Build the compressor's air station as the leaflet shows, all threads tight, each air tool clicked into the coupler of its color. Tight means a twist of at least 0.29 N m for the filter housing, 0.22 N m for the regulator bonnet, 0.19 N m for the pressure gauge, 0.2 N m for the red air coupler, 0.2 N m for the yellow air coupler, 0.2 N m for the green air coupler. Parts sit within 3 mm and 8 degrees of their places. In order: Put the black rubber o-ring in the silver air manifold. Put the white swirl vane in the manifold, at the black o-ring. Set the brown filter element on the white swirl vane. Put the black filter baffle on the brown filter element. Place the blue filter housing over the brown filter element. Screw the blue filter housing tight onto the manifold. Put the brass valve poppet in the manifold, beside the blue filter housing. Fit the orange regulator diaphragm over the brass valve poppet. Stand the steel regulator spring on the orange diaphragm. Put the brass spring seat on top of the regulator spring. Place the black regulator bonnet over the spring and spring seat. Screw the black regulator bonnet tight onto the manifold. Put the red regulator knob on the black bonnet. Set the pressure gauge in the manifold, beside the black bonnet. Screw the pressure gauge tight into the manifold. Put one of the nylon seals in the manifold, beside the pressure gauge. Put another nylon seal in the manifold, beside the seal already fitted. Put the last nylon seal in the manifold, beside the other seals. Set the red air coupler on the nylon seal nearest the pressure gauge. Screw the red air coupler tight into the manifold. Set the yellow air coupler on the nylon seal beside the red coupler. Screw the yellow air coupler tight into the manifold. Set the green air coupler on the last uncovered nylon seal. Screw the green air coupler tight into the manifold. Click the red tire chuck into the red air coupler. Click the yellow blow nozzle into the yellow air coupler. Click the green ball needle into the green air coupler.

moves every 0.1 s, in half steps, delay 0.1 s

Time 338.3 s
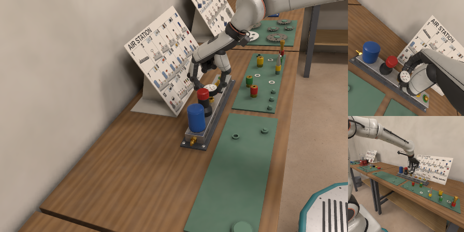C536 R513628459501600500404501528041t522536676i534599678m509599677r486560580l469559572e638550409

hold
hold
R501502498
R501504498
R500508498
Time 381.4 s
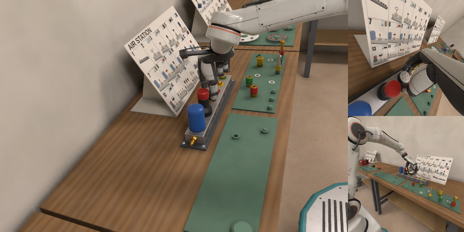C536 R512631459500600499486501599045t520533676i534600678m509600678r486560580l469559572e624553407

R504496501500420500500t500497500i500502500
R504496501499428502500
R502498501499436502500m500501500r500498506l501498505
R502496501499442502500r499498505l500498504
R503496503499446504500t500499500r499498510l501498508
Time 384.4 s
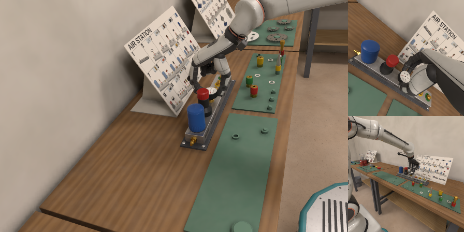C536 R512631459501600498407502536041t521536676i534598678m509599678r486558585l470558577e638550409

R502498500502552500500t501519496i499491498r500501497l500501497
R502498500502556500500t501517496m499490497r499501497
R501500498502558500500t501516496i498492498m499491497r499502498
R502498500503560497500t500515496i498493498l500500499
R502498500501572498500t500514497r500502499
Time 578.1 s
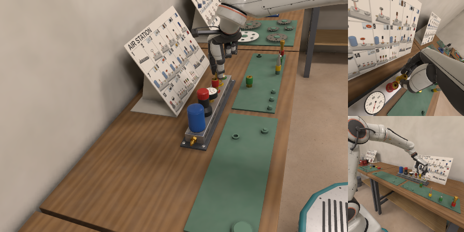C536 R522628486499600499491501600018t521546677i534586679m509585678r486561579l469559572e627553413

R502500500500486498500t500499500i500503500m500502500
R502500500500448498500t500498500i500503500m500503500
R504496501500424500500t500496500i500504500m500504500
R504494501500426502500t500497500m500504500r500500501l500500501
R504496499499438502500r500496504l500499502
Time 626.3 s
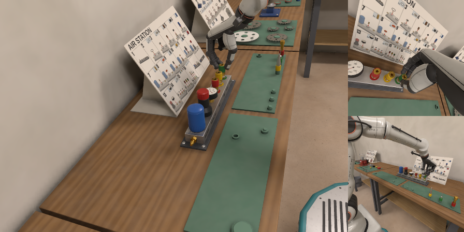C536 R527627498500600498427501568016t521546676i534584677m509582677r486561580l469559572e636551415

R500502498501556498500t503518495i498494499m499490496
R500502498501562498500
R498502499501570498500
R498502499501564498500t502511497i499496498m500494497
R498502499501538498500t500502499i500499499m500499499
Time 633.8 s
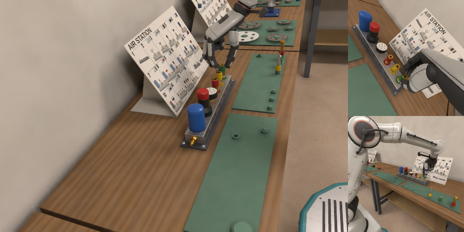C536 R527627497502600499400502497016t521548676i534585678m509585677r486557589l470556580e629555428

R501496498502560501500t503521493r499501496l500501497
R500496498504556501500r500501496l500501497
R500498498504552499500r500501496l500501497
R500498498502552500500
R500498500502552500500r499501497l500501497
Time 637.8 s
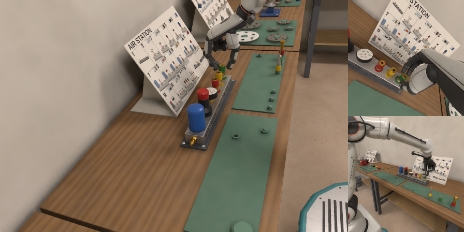C536 R527627497502600500405501532029t521541676i534591678m508591677r486557594l470555585e634552420

R502498500498438500500
R502498501498430500500
R500498502496432501500t500502500i500497500m500498500
R500498502496458501500t500504500i500496500m500496500
R502500500496484499500i500496500
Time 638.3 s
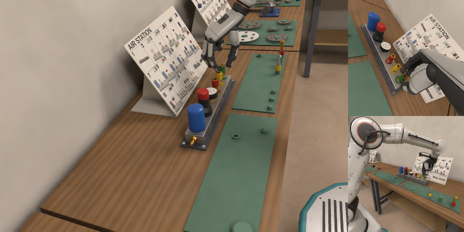C536 R527627497501600502404501473028t521542676i534591678m508591677r486557594l470555585e626558433

R503498497498496499500t500503500i500496500m500496500
R502500500500498500500t500503500i500496500m500496500
R500498498500498500500i500499500m500501500
R502498500500504500500t501504499i499498499m500499499
R501498498500534500500t502514496i498493498m500494498r499500496l501501497
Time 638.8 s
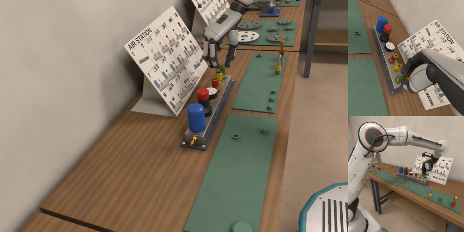C536 R527627497501600501406501465019t521545676i534586678m508586678r486557594l470555585e624560435

R501498498500564500500t502523492i498488496m500489496l501501496
R501496498500572500500r500500496
R501496498502566501500t503523492i498488496m500490496r500500496l501501496
R501496498502560501500r500501496
R501496498504558501500t503522493i497489496r500501496l501501497
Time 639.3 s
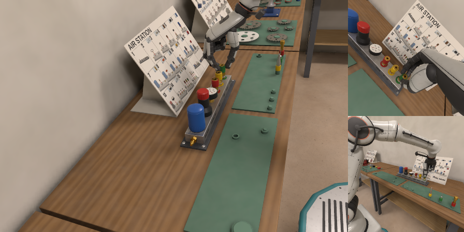C536 R527627497501600499401502513016t521548676i534584678m509585677r486557589l470557580e631554424

R501498498504556499500t503521493m499491496r500501496l500501497
R501498498502552500500
R501498498502552500500t503520493i498490496r500501496l500501497
R500498498504552499500
R500498498504552499500r499501497l500501497
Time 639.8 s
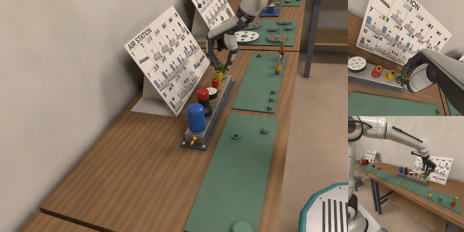C536 R527627497500600498421501561016t521548676i533585678m508585677r486559583l470558575e636551416

R500498498501554498500
R500498498501556498500t502522493i498488497m500491496r499502498
R500498500501564498500
R500498500501572498500
R500498500501558498500t501511497i499494498m500495498
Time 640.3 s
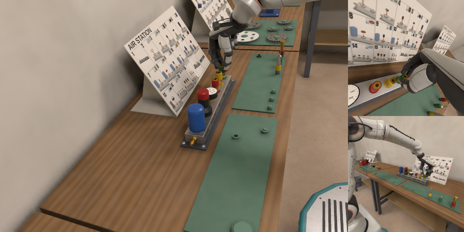C536 R527627497500600499464501593016t521548676i534585678m509585677r485560579l469559572e632551414

R500498500501532498500t501500500i500501500m499500500r500499500
R502498500501512498500t501500500i500502500m500501500
R502498500500504498500t501499500i500503500m500502500
R502498500500484498500t501499500m500502500
R502500500500448498500t500498500i500502500m500502500
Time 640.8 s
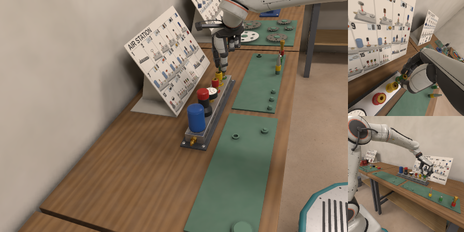C536 R527627498500600499493501600020t521545676i534587678m509587677r486560580l469559572e626553416

R504498499500426500500m500502500
R504496499499430502500i500502500r500500501l500500501
R504496499499440502500t500499500i500502500m500502500r500500505l500499502
R502498501499444502500t500498500r500499505l501497508
R502498501499446504500m500502500r500498510l501498505
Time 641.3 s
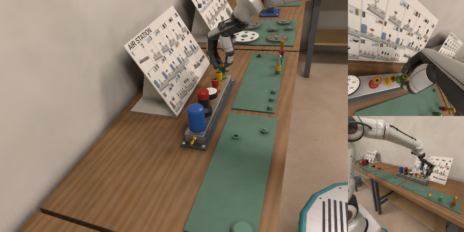C536 R527627497502600499441502581025t521544676i534590678m508589677r486559581l468559573e635551414

R502498501499446504500i500501500l501498507
R504498499500448502500r500499506l501499506
R502498500499448502500r500500503l501498504
R502498501499446502500m500500501r500500502l501500502
R500498502499442502500
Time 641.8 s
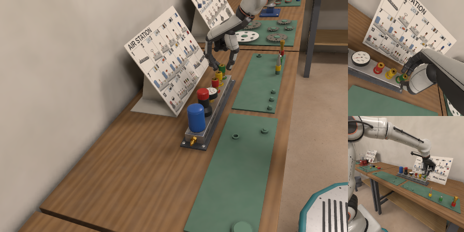C536 R527627497502600500410502543028t521542676i534591678m508591677r486557592l470555584e635552418

R500498500497442503500r500500501
R502498500496438501500l500500501
R502498501498432500500
R500498502496432501500t500501501i500497500m500497500
R500500500496456501500t500503501i500495500m500494500
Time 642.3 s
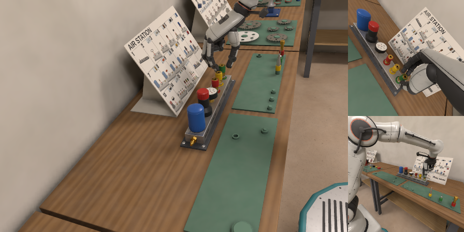C536 R527627497501600502401502485028t521542676i534591678m508591678r486557594l470555585e628556429

R500500498496482501500t501504500i500495500
R501498498498496500500t500506500i500495500m500495500
R502498500500498498500t500503499i500499500m500499499
R502498500500498498500t501511497i499496498m500495497r500500498l501500498
R502498500498502500500t502518494i498492497m500491496r500500496l501501496
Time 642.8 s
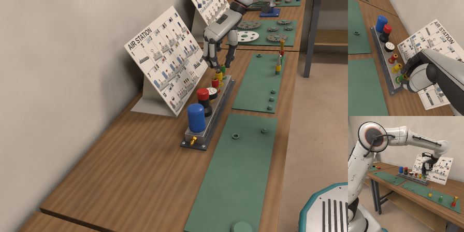C536 R527627497501600501406501465019t521545677i534586678m508586679r486557594l470555585e624560435

R501498498500530502500t502519494i498491497m500491496r500500496
R501496498500562500500t502519494i498491497m500491496r500500496l501501496
R501496498500572500500r500500496l501501496
R501496498502566501500r500501496
R501496496504560501500r500501496l500501497
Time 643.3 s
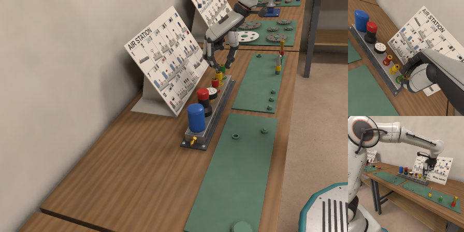C536 R527627497502600498400502501016t521548676i534585678m509584677r486557588l470557579e629555427

R501496496504558501500r500501496l500501497
R501496498502556501500
R501496498502554500500r499501496l500501497
R501498498504550499500
R501498498504552499500
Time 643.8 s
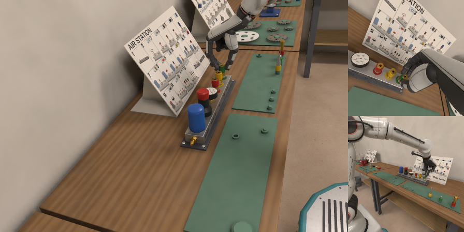C536 R527627497501600498415501552016t521548676i534585678m509585677r486558582l470558574e636551417

R501498498501552498500t502518494r500502499l500501499
R500498498501554498500
R500496498501554498500
R500496498501562498500
R500498498501572498500
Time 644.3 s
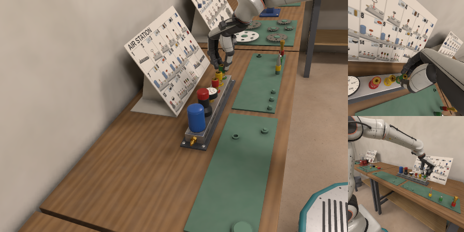C536 R527627497500600498450502587016t521548676i534585678m509585677r486560580l469560572e634551414

R500496498503562497500t501510497i499495498m500495498
R500496498501536498500t500501500i500499500m500499500
R500498500501512498500t500499500i500501500m500501500
R502498500500504498500t501499500i500502500m500501500
R502498500500486498500t501499500i500502500m500502500
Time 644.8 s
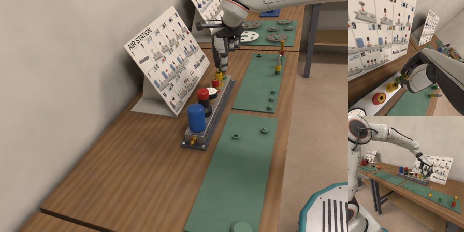C536 R527627498500600499492501600019t521546676i534586678m509586678r486560580l469560572e627553416

R502498500500452500500t501498500i500503500m500503500
R504498499500430500500t500497500
R504498499500430502500
R504498499499438502500i500501500m500502500r500499502l501497504
R504496501499442502500i500501500m500502500r500497509l500498504
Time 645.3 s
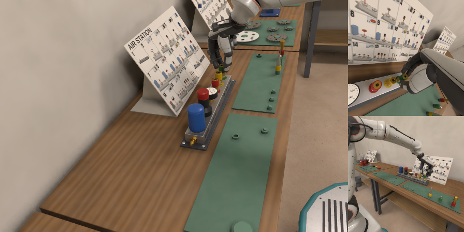C536 R527628497502600499452501587025t521543676i534590678m509589678r486560580l469560572e633551414

R502498501499446502500t500499500r500499507l500499506
R502498501499448504500i500501500r500499504l500499503
R502498501499448504500r500500503l502497505
R502498501499448502500l502498505
R502498500499446502500r500500503l501499504
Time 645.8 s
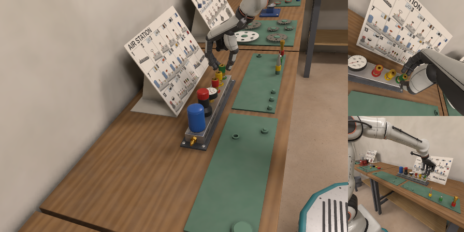C536 R527627497502600500414501552028t521542676i534591678m509591678r486558588l469556579e636551416

R502498500499444502500r500500503
R502498500496444501500r500500503l500500502
R500500502496440501500
R500500502496432501500
R502500500496430501500t500501500i500499500m500498500
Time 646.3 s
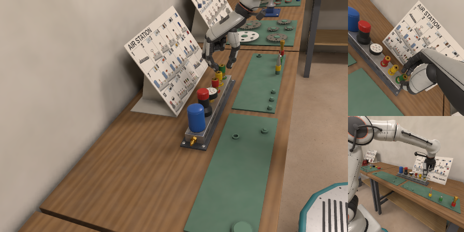C536 R527627497501600501400501500028t521542676i534591678m509591678r486558593l470555585e630555426

R502500500498452500500t500504500i500496500m500495500
R501500498498482499500r500499501
R501498498498494499500t500504500i500496500m500495500
Rt500504500i500496500m500499500
R502498500498498500500t500499500i500501500
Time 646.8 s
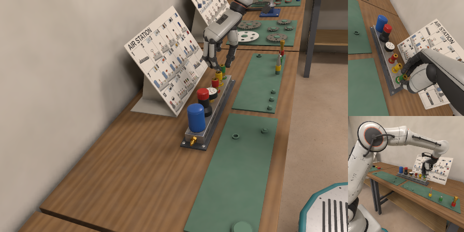C536 R527627497501600501406501465020t521545676i534587678m509586678r486557594l470555585e624560435

Rt501508498i499497499m500496498r500501498l500501498
R501498498500498500500t502516495i498493498m499492497r500500496l501500496
R501498498t502517495i499492498m499491497r500500496l501501496
Rt501516495r500500496l501501496
Rt501516495i499493498m500492497r500500496l501501496
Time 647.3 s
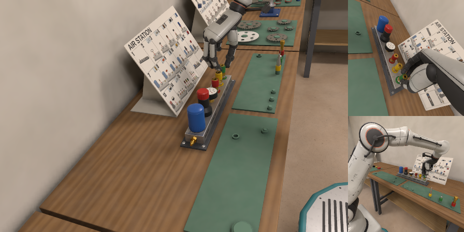C536 R527627497501600500407501464017t522547676i533585678m508585678r486557591l470556581e624560436

Rr500500496
Rt501515496i499494498r500501496l500501497
Rm500493497r499501496l500501497
R501496498t501514496r499501496l500501497
Ri499495498r499501496l500501497
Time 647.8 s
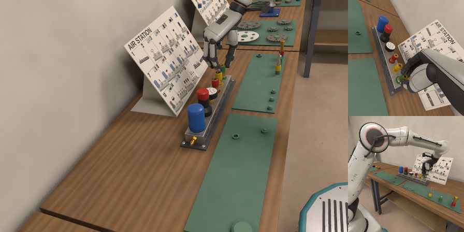C536 R527627497501600500407501464016t521547676i534585678m509585678r486558584l470558576e624560436

Rt501513496
Rt501514496r500502498l500501498
Rt501516495i499494498m500492497l500501499
R501496498500514500500t501520494i498492498m500490496r500502499
R501498498500546500500r499502499
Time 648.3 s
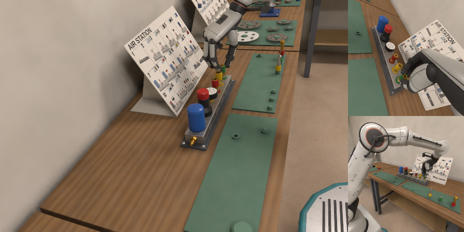C536 R527627497501600500406501465016t521547676i534585677m509585678r486560580l469559572e624560436

R501498496500568500500
R501498496500570502500t502519494m499491496
R501498496502564501500
R501498498504562499500t503517495i499494498
R501498498504556499500
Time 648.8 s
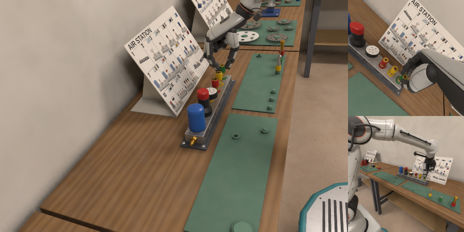C536 R527627497501600499402501522016t520547676i533584678m509585678r485561579l469560572e632553423

R501498498502554501500
R501498498502552500500t502516495
R501498496502552500500m500492497
R501498496504552499500
R501498498501554498500
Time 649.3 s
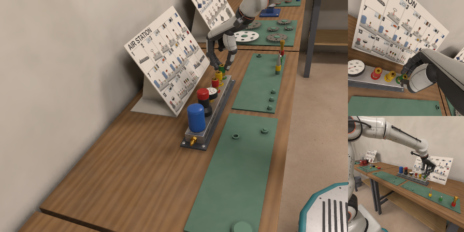C536 R527627497500600498426501567016t521548676i533585678m509585678r485561579l469560572e636551415

R500498498501554498500
R500498498501556498500m499490496
R500498498501566498500
R500498498501574498500t502513496i499494498m499492496
R500498498501554498500t501506499i500497500m500497499
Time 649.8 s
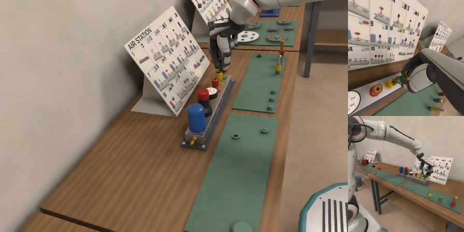C536 R527627497499600498473501596016t521548676i533585678m509585678r485561579l469560572e632552414

R500498500501524498500t500499500i500501500m501500500
R502498500501508498500t500499500m501501500
Rt500499500i500502500m500502500
R502500500500474498500t500498500i500502500m500502500
R502500500500438498500t500496500i500504500m500504500
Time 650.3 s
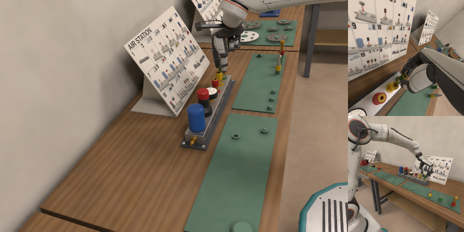C536 R527627497500600500489500599021t520545676i534587678m509588678r485561579l469560572e626553416

R504498501500426500500t500497500
R504496501499432502500r500500501l500500501
R504496501499442502500t501500500r500499502l500500504
R502496501499444504500r500497508l500498505
R502498500499446504500t501499500r500498505l502497508
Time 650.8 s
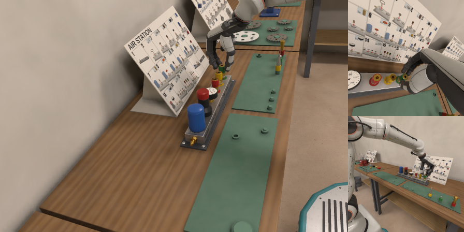C536 R527627497502600499434502575027t521542676i534591678m509591678r485560581l468559575e635551414

R504498501499448502500r501496506l501498505
R502498501499448502500r501497505
R502498501499448502500l500500502
R502498501499446502500r500500503l500500502
R502498501499444502500
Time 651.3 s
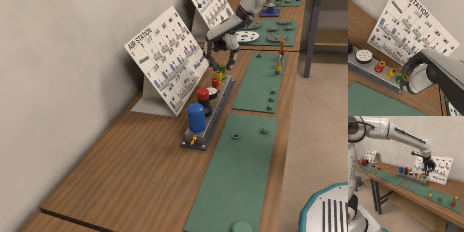C536 R527627497502600501406502535028t521541676i534591678m509591678r486555591l469557582e635552418

R502500501499442502500r500501502l501500502
R502498500496436501500l501499501
R502498501496428501500r499501502l501499501
R500500502496438501500t500504500i500496500m500494499l500499501
R500500500498466499500i500495500
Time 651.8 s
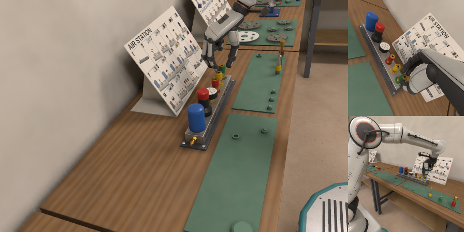C536 R527627497500600501403501475028t521542676i534591678m509591678r486556593l470556584e627557430

R502500500498488499500t500504500i500495500m500494500
R504498499498496500500t500499500i500498500m499500500
R502500500498498500500t501507498i499497499m499497499r500501498l501500499
R501500498498498499500t501515495i498493497m499493496r500500496l501501496
R501498498500510500500t502520494i498491497m500491496r500500496
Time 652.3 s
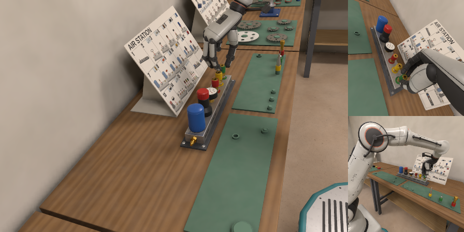C536 R527627497501600500406501465018t522546676i533585678m508585678r486557593l470556584e624560435

R501498498500540500500t502516496i499493498m500493497r500500496l501501496
R501496498500566500500t502518494i499492497m500492497r500500496l501501497
R501496498502572500500t502521493i499490496m500491496r500501496l501501497
R501498498502564501500t502523492i498489496m500489495r500501496l500501497
R501496496502558501500r500501496l500501497
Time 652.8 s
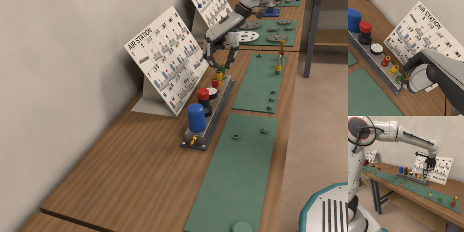C536 R527627497502600499401502510016t521548675i534584677m509585677r486557586l470558578e630555426

R499496496504556501500r500501496l500501497
R499496496504554499500r500501496l500501497
R501496498502554500500
R501498498502554500500r500502498l500501498
R499498496504552499500
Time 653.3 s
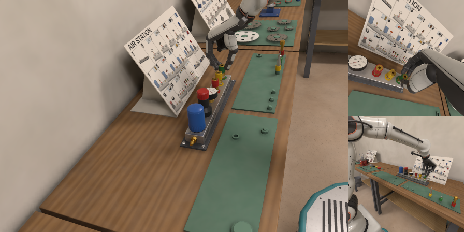C536 R527627497501600498419502559015t521548675i534584677m509585677r486558581l469559573e636551417

R499498496504554499500
R500498498502554500500t503522493r499502499
R500498498501556498500
R500498498501566498500
R500498498501574498500t503520494i498491497m499490496
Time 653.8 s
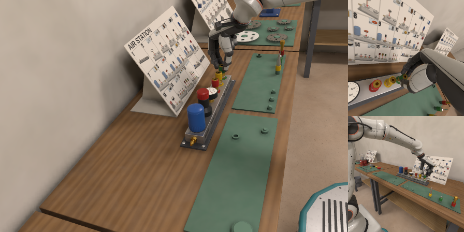C536 R527627497500600499460501591015t521548675i534584677m509585677r486561579l469560572e634551414

R500498500501554498500t501509498i499496499m500496499
R500498500501526498500t500499500i500500499m501500500
R502498500500508498500t500499500i500501500m500501500
R502498500500504498500t500499500i500502500m500502500
R502498500500478498500t500499499i500502500m500502499
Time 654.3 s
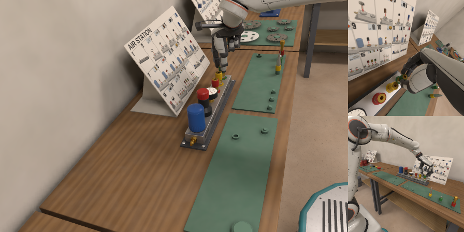C536 R527627498500600499492501600019t521546676i534586677m509587677r486561579l469560572e626553416

R501500498500440498500t500498500i500502500
R504498499500424500500t500498500m500501500
R504496501500432502500t500499500m500501500
R502496501499442504500
R502496500499444504500m500501500r500499501l500500501
